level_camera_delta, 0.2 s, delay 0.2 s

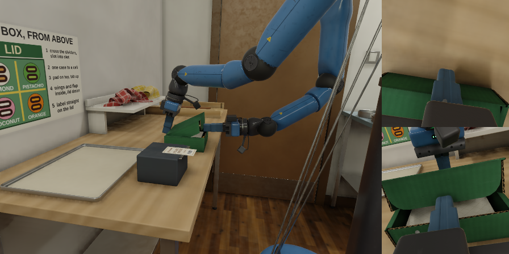R 66 228 905, -99 7 15, 15 0 99, 0. L -90 250 931, -26 97 4, 15 0 99, 0. Base. Camera 1100, 1 24 97, 100 -3 0

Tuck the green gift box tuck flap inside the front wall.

R499499501500501500504 L503490499499500501501 B500500500
